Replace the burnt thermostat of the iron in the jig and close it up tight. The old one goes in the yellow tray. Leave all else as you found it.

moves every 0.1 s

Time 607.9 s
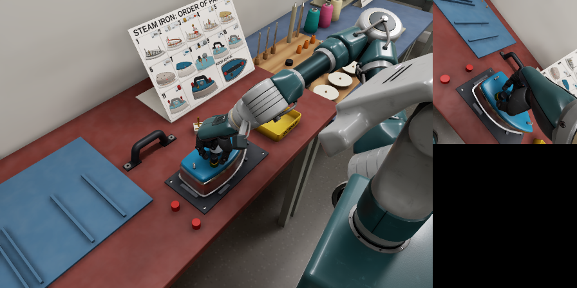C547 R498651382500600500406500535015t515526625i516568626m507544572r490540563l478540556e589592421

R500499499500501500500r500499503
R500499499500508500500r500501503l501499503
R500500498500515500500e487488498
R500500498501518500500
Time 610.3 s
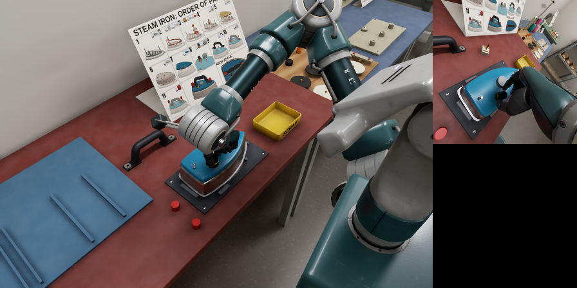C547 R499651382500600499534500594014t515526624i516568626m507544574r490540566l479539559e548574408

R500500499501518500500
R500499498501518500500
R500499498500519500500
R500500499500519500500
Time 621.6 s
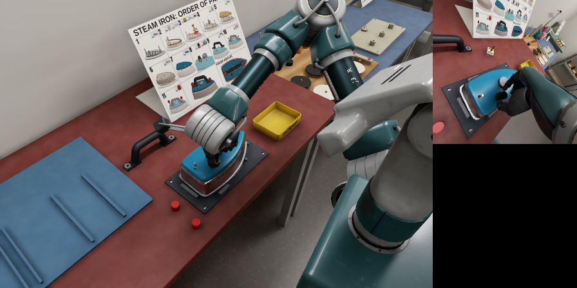C547 R499651382500600500524500597015t515526624i515567625m507544574r490541566l479539560e549574409

R500500499500519500500
R501500499500519500500
R501499499500519500500
R501499499500519500500
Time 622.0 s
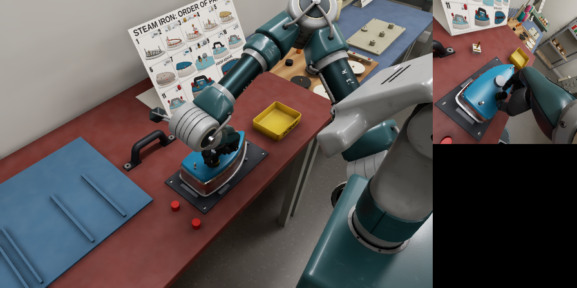C547 R499651383500600500551500586015t515526624i515567625m507544574r490541566l479539560e545574407

R500500499500519500500
R500500499500519500500e494500497
R500499498500519500500
R500499498500519500500
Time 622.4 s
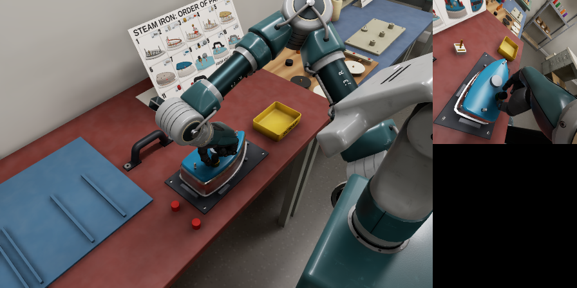C547 R499651383500600500573500568015t515526624i515567625m507544574r490541566l479539560e543574406

R501500499500519500500
R501500499500519500500
R501499499500519500500
R501499499500519500500
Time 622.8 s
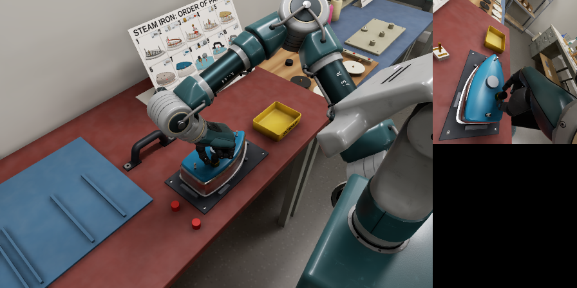C547 R499651383500600500590500544015t515526624i515567625m507544574r490541566l479539560e542575407

R501500499500519500500e500501501
R500500499500519500500
R500499499500519500500
R500499499500515500500
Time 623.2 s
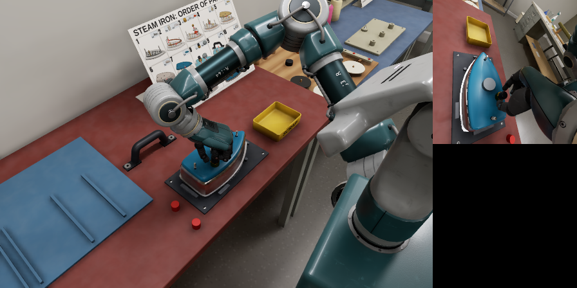C547 R499651383500600500599500517015t515526624i515567625m507544574r490541566l479539560e543576407

R500500499500507500500
R500500498
R500499498500500500500
hold
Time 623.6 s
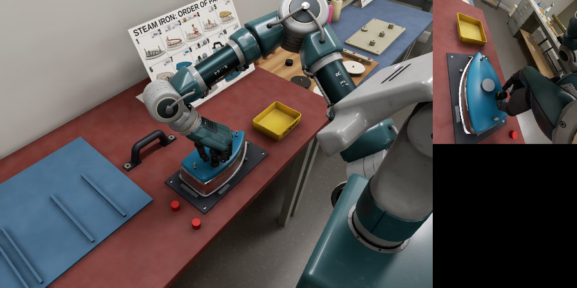C547 R499651383500600500599500510015t515526624i515567625m507544574r490541566l479539560e543576408

Rt500505500i500495500
hold
Rt500505500i500495500
Rt500504500i501495500
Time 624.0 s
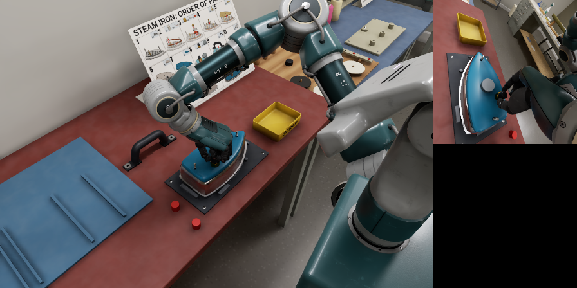C547 R499651383500600499599500510008t515530624i515563625m507544574r490541566l479539560e543576408

Rt500504500i500499500
Rt500501499i500498499
Rt501505498i501494498m500500499r500500499l500500499
Rt501509497i502489497m500500497r500500497l501500497
Rt501511497i502488496
Rm500500497r500500497l501501497
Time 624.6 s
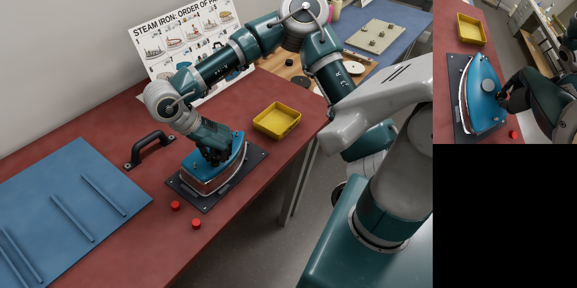C547 R499651383500600499599500510005t515532624i516561625m507544572r490541563l479539557e543576408

Rm500500497r500500497l501500497
Rm500500497l500500498
Rm500500497r500500497l500500498
hold
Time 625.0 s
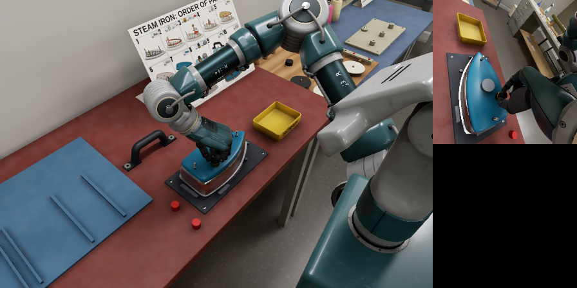C547 R499651383500600499599500510005t515532624i516561625m507544568r490540560l479539554e543576408

R500500499500496500500m500500497r500501497l500501498
R500500499500488500500
R501500499500482500500m500500497r500501498l500501498
R501500499500481500500e499497497
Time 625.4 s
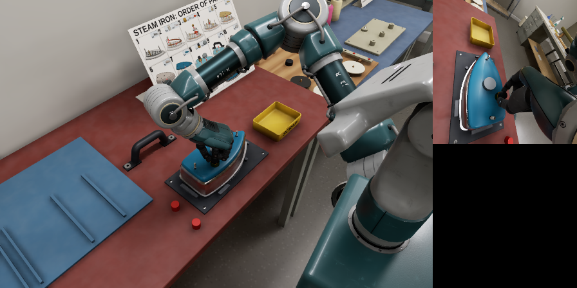C547 R499651383500600499596500529005t517532624i516561625m507544565r490541557l479540552e542576407

R500500499500481500500m500501498r499501499l500501499
R500500499501481500500
R501500499501481500500t498508498i501492498r500501499l500501499
R501499498500480500500t497510497i501491497r500501499
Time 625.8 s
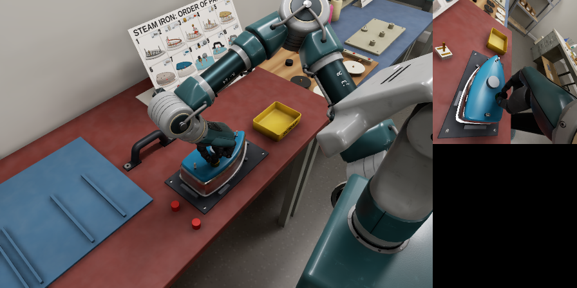C547 R499651383500600500584500555005t518532624i516560625m507545563r490542556l478542551e542575406

R501499498500480500500t496509498i501492498
R501500498500481500500t496510497i501491497
R501500498500481500500i502490497
R501499498500481500500e505497501
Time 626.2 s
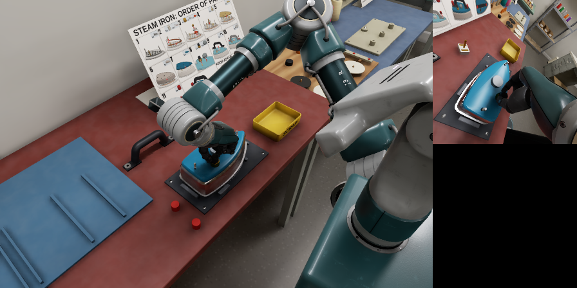C547 R499651383500600499564501577004t519534624i516560625m507545563r490543556l478542551e544575407

R502499498500481500500t495509497
R502500498500481500500
R502500498500480500500
R502500498500480500500
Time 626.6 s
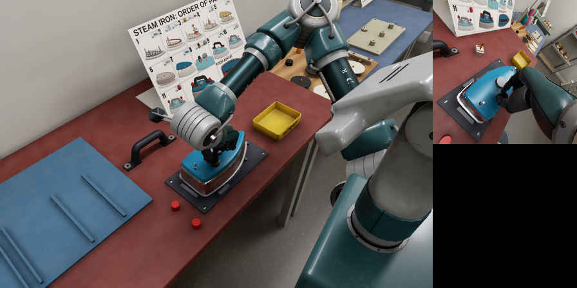C547 R498651383500600499539501592002t520534624i517558624m507545563r490543556l478542551e547574408

R503500498500481499500t493508497
R503500498500481499500
R503500498500481500500t491508497e513500504
R503500499501481500500i500494498
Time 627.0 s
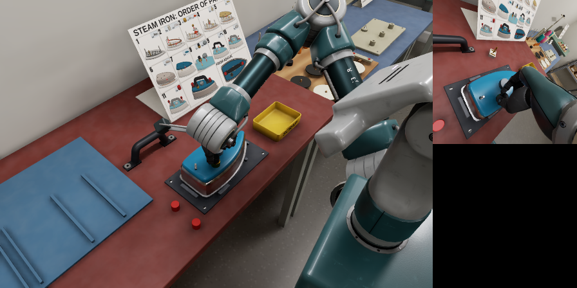C547 R498651383500600500512500599001t520535623i517556624m507545563r490543556l478542551e551574410

R504500499501480500500
R504500499500480500500i501495498
R504500500500481499500
R503500500500481499500
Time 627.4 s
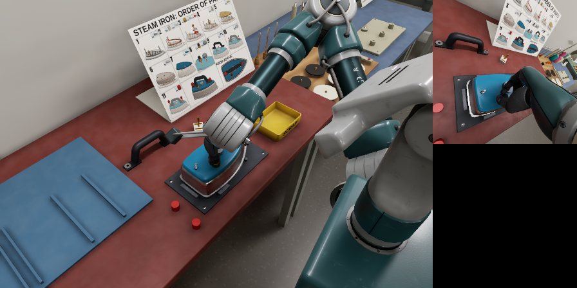C547 R498651383500600500483500598000t521536623i517555623m507545563r490543556l478542551e557576413

R504500499500481499500
R504500500500481500500t495507498i500495499
R504500500500481500500e523507508
R504500500500481500500
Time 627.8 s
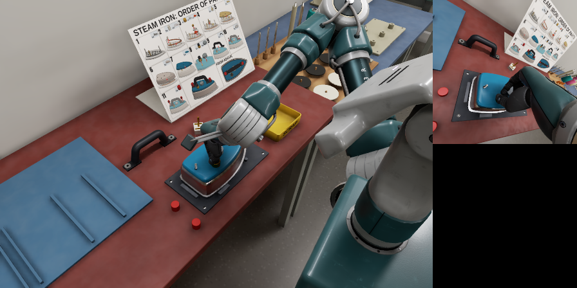C547 R498651383500600500455500589000t523538623i516555624m507545563r490543556l478542551e565579416

R504500500500480500500t493507498i501494498
R504500500500480499500
R503500500500481499500
R503500500500481500500i501493498
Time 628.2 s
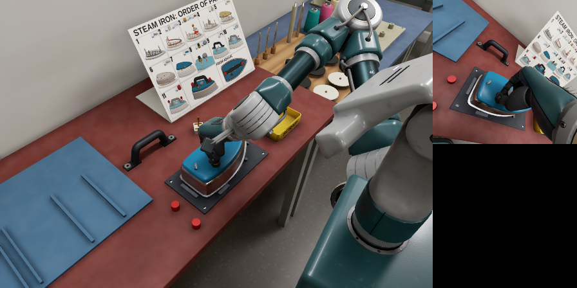C547 R498650382500600501431500573000t525542622i516555624m507545563r490543556l478542551e574583419

R503500501500481500500e526513505
R503500501500481500500
R503501501500481500500t490503499i501492497
R504501501500481499500
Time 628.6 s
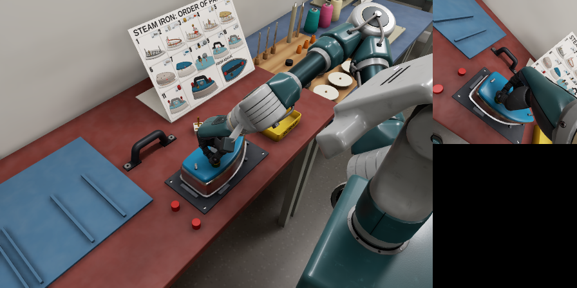C547 R498651382500600501413499550000t527544621i516554624m507545563r490543556l478542551e584589421

R504500501500485499500t490502500
R503500501
hold
hold
R501500499500500500500
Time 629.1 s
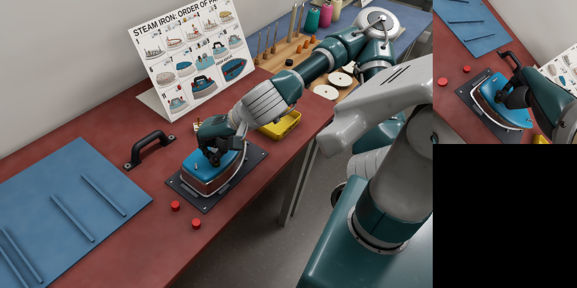C547 R498650382500600501409500541000t527545621i516555624m507545563r490543556l478542551e588591421

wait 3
Rt492501500
Rt492497501i501495498m500499501r500500501l500500501
Rt490488502i499505500m499501504r500499504l500499503
Rt489479503i499514501m499499509r500498508l500499505
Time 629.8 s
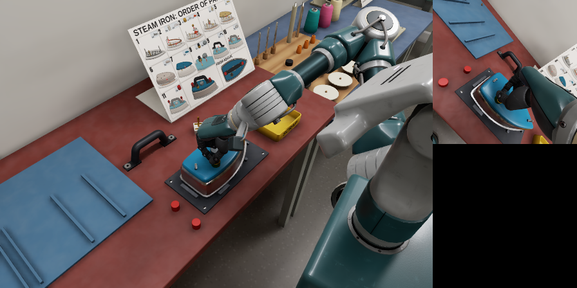C547 R498650382500600501409499541000t526543621i516557624m506545566r490542559l478541553e588591421

Rt489477503i499516501m500499505r500499505l501498507
Rt487478503m500500503
Rt489486500m500500502r500500502l501499503
Rt498497500
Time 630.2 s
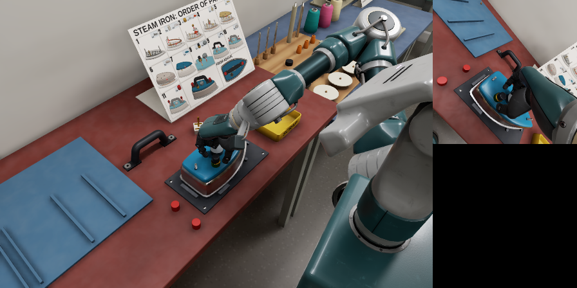C547 R499651383500600501409500541025t512518624i515571625m506544572r490541564l479539559e588591421

Rt502502500m500500502r500500502l500500501
R499499498t503504500m500500502r500500502
hold
Rr500499501
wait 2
Rt500503500i499497500
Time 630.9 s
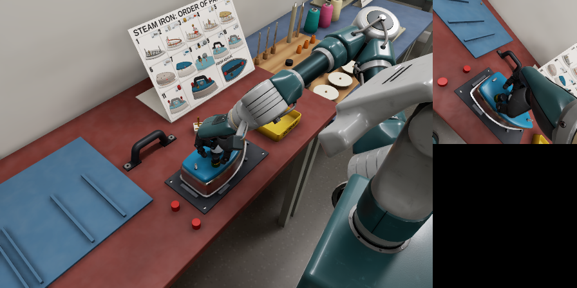C547 R498650382500600501409500541021t515522624i515572625m506544574r490540566l479539560e587591421

Rt500504500i499496500
Rt500504500i500496500
Rt500501500i500498500
Rt501505499i501494499m500500499r500500499l500500499
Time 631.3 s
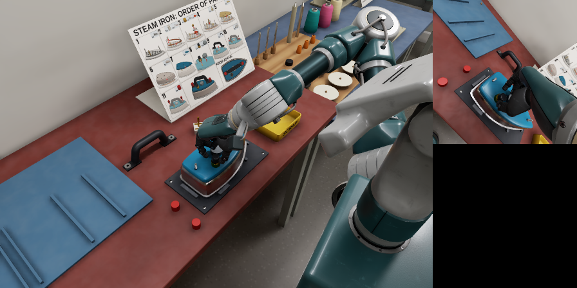C547 R498650382500600501409500541016t515525624i515568625m506544574r490540566l479539560e587591421

Rt501509498i501491498m500500497r500500497l501500497
Rt501510498i501491498m500500497
Rt501510498i501493498m500500497r500500497l501501497
Rt500499501i499507502m500499500r500500499l500500499
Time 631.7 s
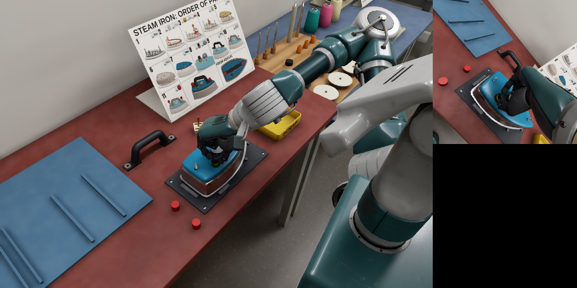C547 R499651382500600501409500541008t515528624i516559623m506544570r490540563l479540557e587591421

Rm500500502r500500502l500500502
R500499500500502500500t500498501r500500502l500499503
R502500501500509500500m500500502r500500502l500500502
R503501501500515500500m500500502r500500502l500500501
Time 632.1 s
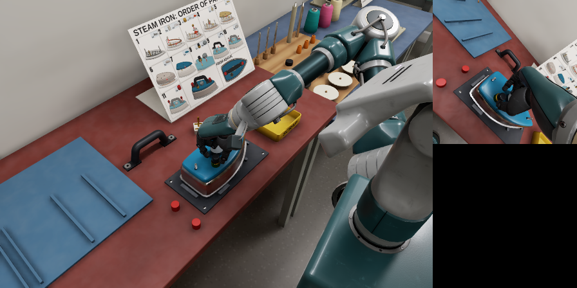C547 R499650383500600500411500546015t515525625i515567626m507544572r490540565l479539559e587590421

R502500500500518500500t500501500l500500501
R501500499500518500500
R501500498500518500500
R501500498500518500500e481487495
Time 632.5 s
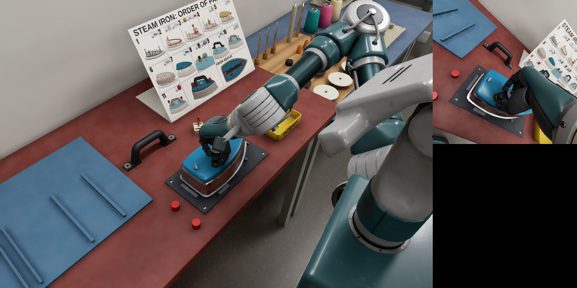C547 R499651383500600500427500568014t515526625i515567626m507544574r490540566l479539560e579586420

R501500499500518500500
R501500499500518500500
R501500499500518499500
R501500498501517499500
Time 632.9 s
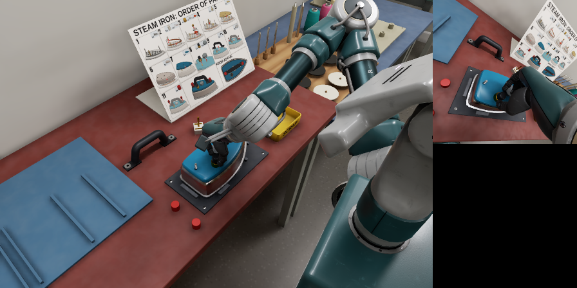C547 R500651383500600499448501586014t515526625i515567626m507544574r490540566l479539560e570582418

R501500498501517500500
R501499498500518500500
R501500499500518500500e484492493
R501500499500517500500
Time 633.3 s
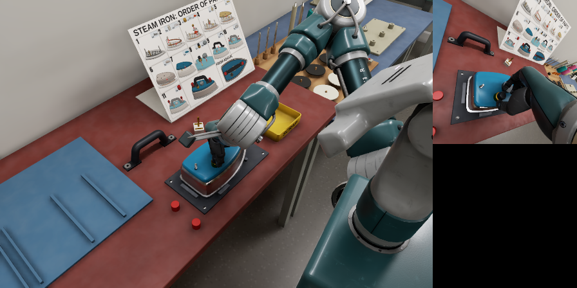C547 R500651383500600500473500596014t515526625i515567626m507544574r490540566l479539560e562578415

R501499498500517500500
R500499499500516499500
R500500499500509499500
hold
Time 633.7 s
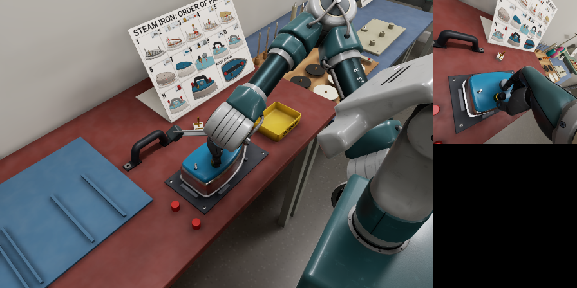C547 R500651383500600500493501600014t515526625i515567626m507544574r490540566l479539560e557577413

hold
Rt500506500i500496500
Rt500507499i500495500
Rt499502499i500494500
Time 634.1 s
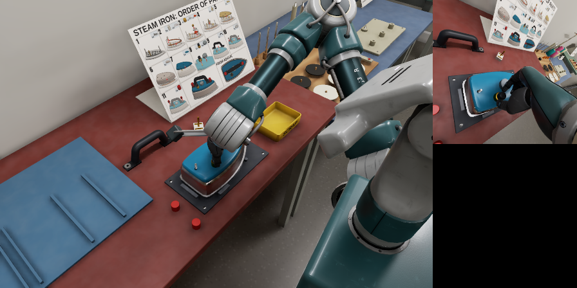C547 R500651383500600499493501600010t515528625i515563626m507544574r490540566l479539560e557577413

Rt500501499i501494500
Ri501494500
Ri501494500
Ri500498499
Rt500507499i500495498r500500499l500500499
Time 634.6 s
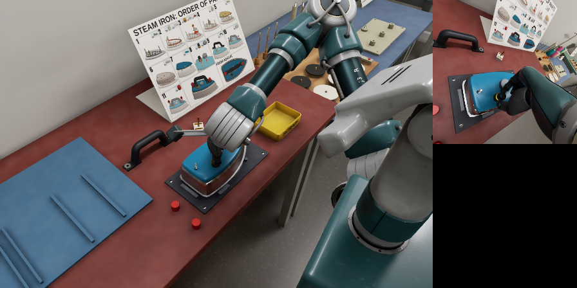C547 R500651383500600500493500600009t515527625i516558626m507544574r490540566l479539560e557577413

Rt501512497i502491496m500500497r500500497l500500497
Rt501513497i502490497l501500497
Rm500500497r500500497
Rm500500497r500500497l501501498
